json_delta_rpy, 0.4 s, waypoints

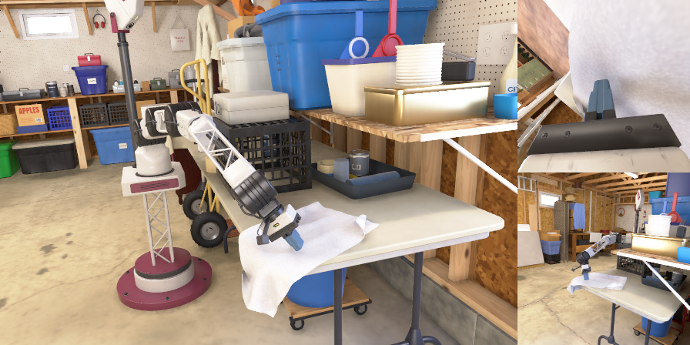R 365 -1296 767, 54 -24 -81, -65 49 -58, 0. Camera -2 -2274 1270, 25 93 -27, 96 -28 -6

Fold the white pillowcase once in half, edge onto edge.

{"arm": {"position": {"x": -19.8, "y": 33.2, "z": 34.9}, "rotation": {"roll": 2.0, "pitch": 8.5, "yaw": 0.4}}}
